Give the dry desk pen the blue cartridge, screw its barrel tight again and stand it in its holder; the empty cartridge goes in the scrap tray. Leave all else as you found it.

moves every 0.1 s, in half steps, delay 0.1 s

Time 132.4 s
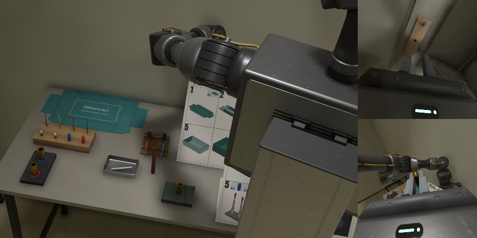C540 R562685540429500570570501571010e672714492 L558779602510599503508502400026e507694561

L528498493
L515498497
hold
hold
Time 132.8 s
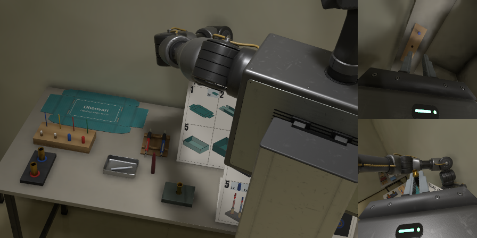C540 R562685540429500570570501571010e672714492 L561778601510599503508502400026e509694562

hold
L502502498500498500500
L506506499500496500500
L508508500500494500500
L508508500500492500500
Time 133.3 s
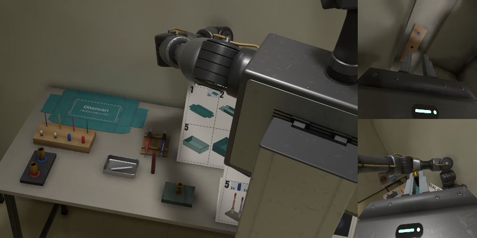C540 R562685540429500570570501571010e672714492 L562779601510599503510502400026e510695562

L508508502500490500500
L508510502500490500500
L508510500500492500500
L509510498500492500500
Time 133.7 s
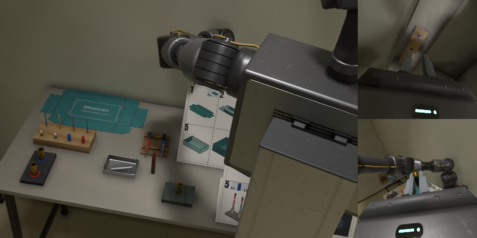C540 R562685540429500570570501571010e672714492 L563781601510599503517502401026e512696562

L511508498500492500500
L510508500500492500500
L508508500500492500500
L508508500500490500500
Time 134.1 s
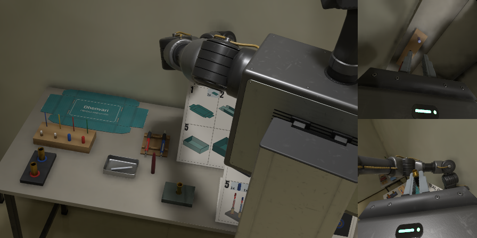C540 R562685540429500570570501571010e672714492 L565783601510599504522502402026e514697561

L509508498500490500500
L509508498500490500500
L508508500500488500500
L510508502500482500500
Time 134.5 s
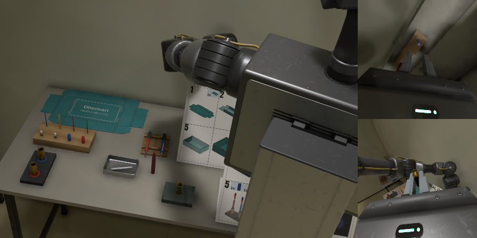C540 R562685540429500570570501571010e672714492 L567785601509599504530501405026e516699561

L509508504498478498500
L509508504498476498500e510500502
L507506503500478500500
L509506504500478500500
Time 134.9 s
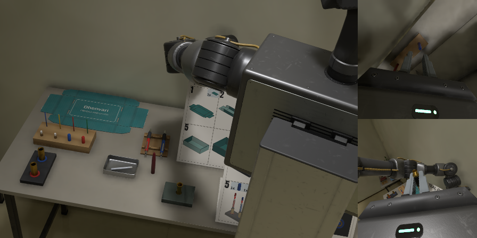C540 R562685540429500570570501571010e672714492 L568786602509599505543501410026e518699561

L509508504500476500500
L507508503500476500500
L507508503500478500500
L507508503500480500500
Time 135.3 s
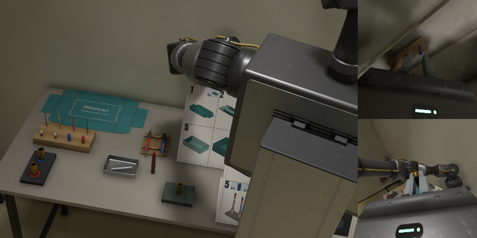C540 R562685540429500570570501571010e672714492 L570788603509599507558500418026e520701561

L510508502500480500500
L509506504500482498500
L509504504502482498500
L509504504502482498500
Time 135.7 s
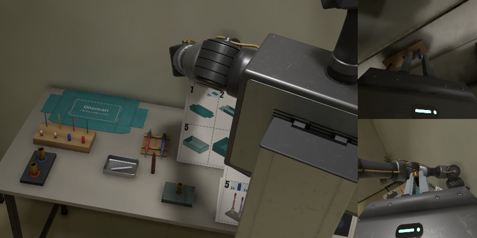C540 R562685540429500570570501571010e672714492 L572789603508599508568500426026e522702560

L511506504500482500500
L509506506500484500500
L509504506502486500500
L506504503502488500500
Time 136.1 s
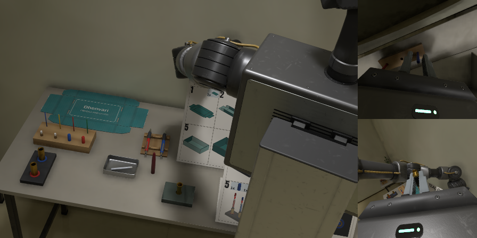C540 R562685540429500570570501571010e672714492 L574790604507599510575501434026e524703560

hold
hold
hold
L502500500500500500495
hold
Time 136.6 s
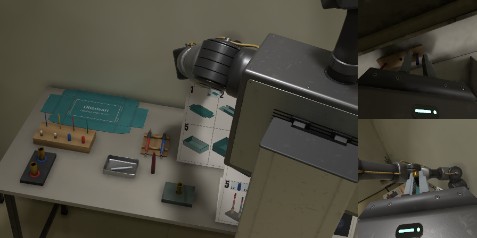C540 R562685540429500570570501571010e672714492 L574791604507599510577501436026e525703559

hold
L500498500500500500495
hold
hold
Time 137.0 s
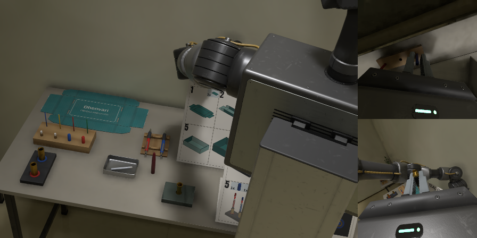C540 R562685540429500570570501571010e673714492 L574791605507599510577501436016e525703560

L500500500500500500495
hold
L500500498500500500497
hold
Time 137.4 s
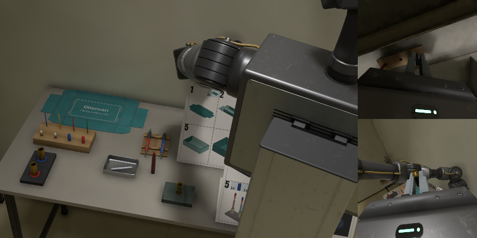C540 R562685540429500570570501571010e673714492 L574791605507599510577501436007e525703560

L500500500500500500497
L500500500
L500500500
hold
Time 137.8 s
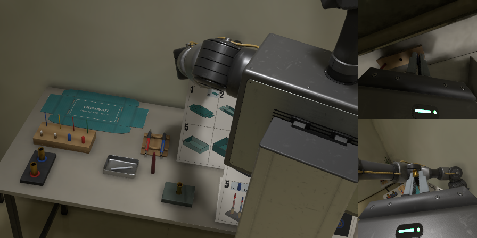C540 R562685540429500570570501571010e673714492 L574791605507599510577501436006e525703560

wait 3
L500496500
L500494500
L502490500
L502488500
L500486502500502500500
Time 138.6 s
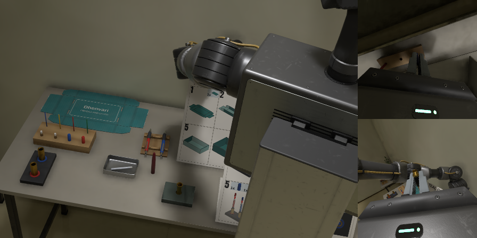C540 R562685540429500570570501571010e673714492 L574790604507599510576501436006e525703560

L500486502
L500486500
L500488498
L498488498500502500500
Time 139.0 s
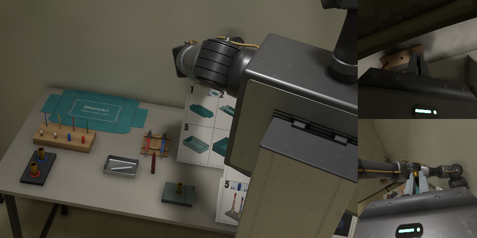C540 R562685540429500570570501571010e673714492 L574787605507599510576501435006e524702560

L498488498500504500500
L498490498500508500500
L499494496500514500500
L497496493500518500500
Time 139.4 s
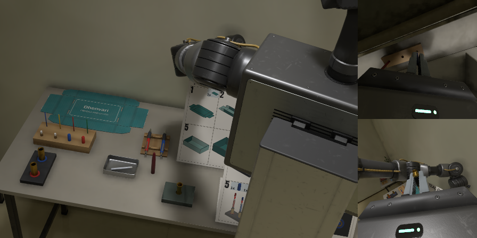C540 R562685540429500570570501571010e673714492 L574785604508599509572501431006e523701561

L498496491500518500500
L498498491500520500500
L499498494500520500500
L497498493500520500500
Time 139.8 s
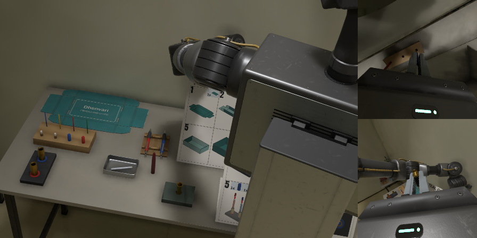C540 R562685540429500570570501571010e673714492 L573784603509599508564501423006e521701561

L499496494500520500500
L497496493500520500500
L499494496500518500500
L497494495500518500500
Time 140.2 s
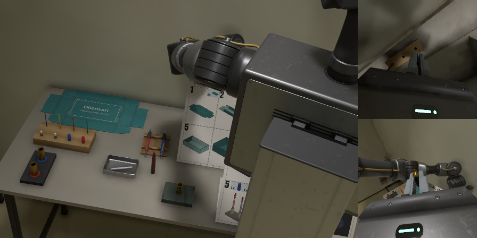C540 R562685540429500570570501571010e673714492 L573784602510599507552501414006e519700561

L499492496500520500500
L498492498500520500500
L496492497500520500500
L495494495500520500500
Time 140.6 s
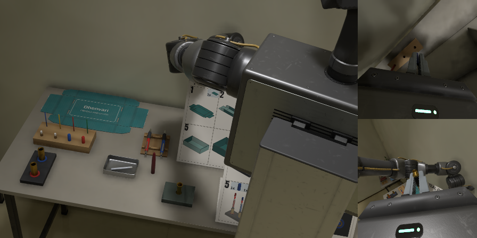C540 R562685540429500570570501571010e673714492 L573782601511599506541501409006e518699561

L495494495500520500500
L497494495502520500500
L496492497502518500500
L496490497500518498500
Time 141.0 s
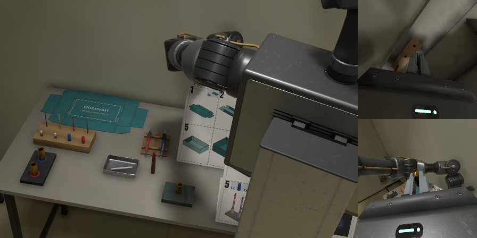C540 R562685540429500570570501571010e673714492 L572781600512599505527502404006e517698562

L494490499500516498500
L492490498502516500500
L492490500502514500500
L492490500502514500500
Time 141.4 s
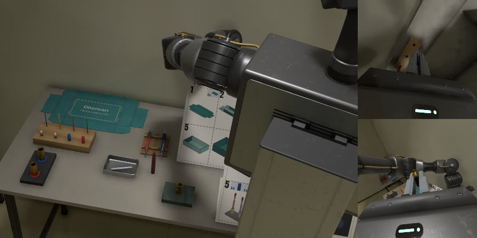C540 R562685540429500570570501571010e673714492 L570779600512599505517503402006e515696562

L492490498500514500500
L492490498500516500500
L492490498500514500500
L492492498502512500500
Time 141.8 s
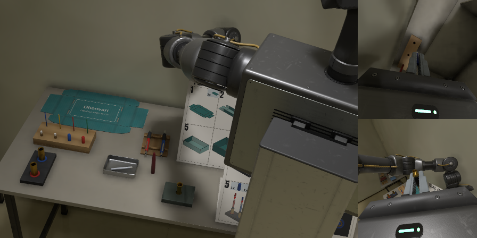C540 R562685540429500570570501571010e673714492 L569777600513599504506503400006e513695562

L494494499502508500500
hold
L500498500500502500500
hold
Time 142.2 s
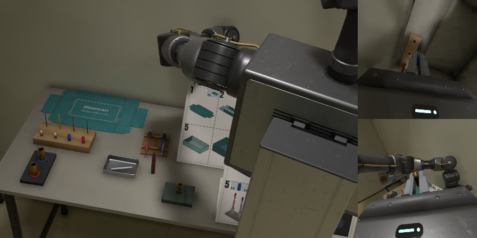C540 R562685540429500570570501571010e673714492 L568776600513599504503504400006e512694562

hold
L487492502500502500500e491484506
L475484505500506500500
L456472508500510500500e464460509
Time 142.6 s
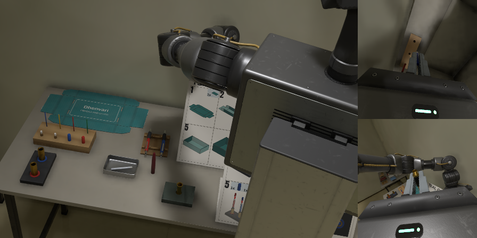C540 R562685540429500570570501571010e673714492 L566775600513599504501504400006e510692563

L445464510500512502500e458452508
L439458510500512502500
L439458510e451454501
L439460509500504500500e451454499
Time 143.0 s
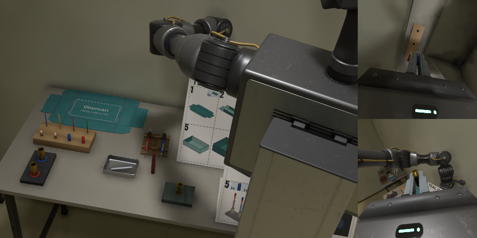C540 R562685540429500570570501571010e673714492 L555768602512599503493504400006e501683564

L437462508500502500500
L435462508
L434462505
L435458508e458464488
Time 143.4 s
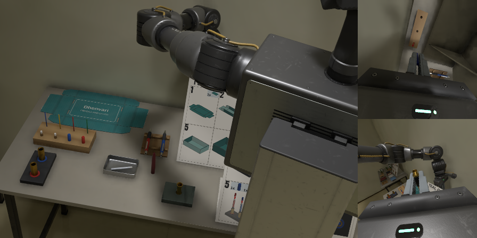C540 R562685540429500570570501571010e673714492 L544761604513599503492504400006e491676562

L439456510e461456490
L439458510
L437460508
L436462506498498498500
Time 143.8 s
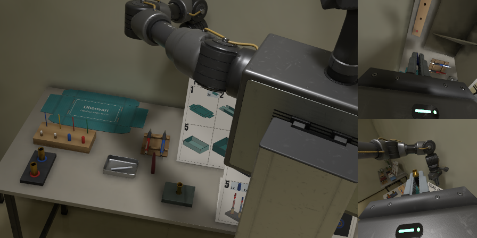C540 R562686540429500570570501571010e673714492 L531753606513599503492504400006e484669559

L435466501499496496500e459464480
L436472494498494491500
L438478486495490485500
L438480482493488482500
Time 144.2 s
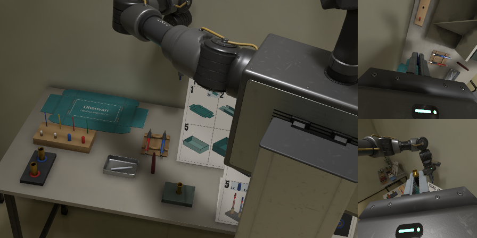C540 R562685540429500570570501571010e673714492 L517746605518598502497502400006e474663554

L438480482495488483500
R497500506 L447474471497488483500
R492502509 L455470457499488485500
R487504514 L465464448500490488500
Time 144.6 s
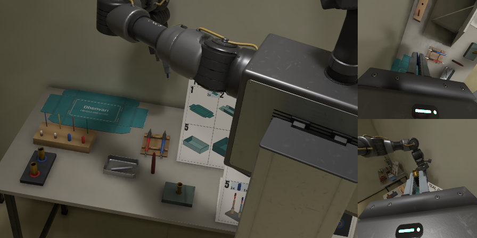C540 R561686541429500570570501571010e672714492 L506742600529596501505500400006e464660544

R483506515 L470464445502490488500
R480506519 L472464446503490486500
R480506520 L470466443501488486500
R480506520 L468464445500488488500
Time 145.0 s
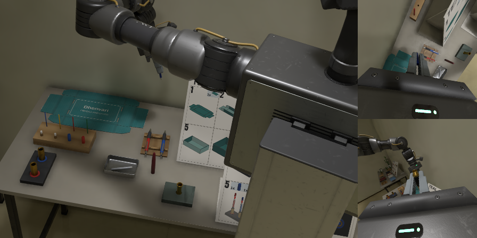C540 R558687544429500570570501571010e669713494 L501735590536593505511501401006e453654530

R480506520 L468462445500490488500
R480506520 L468460447501490486500
R478504520 L469458449500490488500
R478504518 L478454455500490492500
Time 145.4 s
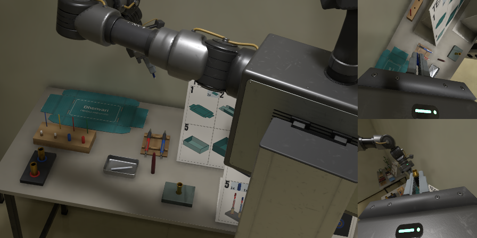C540 R554688548429500570570501571010e665712495 L495728580543590508519500402006e446647516

R478504518 L495450462501490496500
R478506518 L516444471500492500500
R480506520 L529440477497492504500
R480506519 L534436480497494506500
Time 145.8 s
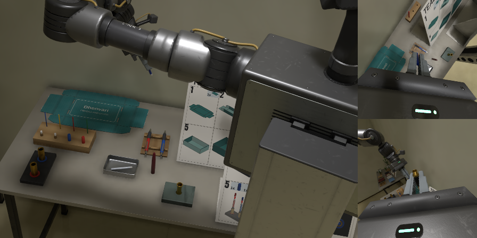C540 R549689552429500570570501571010e660711497 L495718573544589511525500403006e443643507

R480506520 L532436480497494506500
R480508520 L532436482497494506500
R478506518 L530436481497492506500
R480508519 L532436482497492506500e506482513
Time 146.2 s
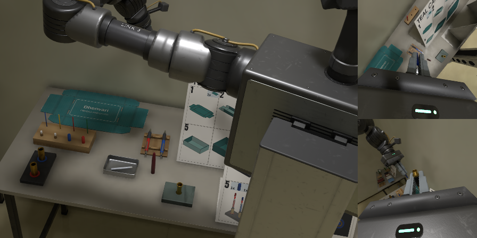C540 R544691557429500570570501571010e656710498 L502704569539591512531499405006e443642508

R480506520 L534436482497492507500e509474516
R480506520e478492508 L534436482497494507500e510472522
R480506520 L534438482497494507500e511482527
R482500517 L535434486499494506500e513474529
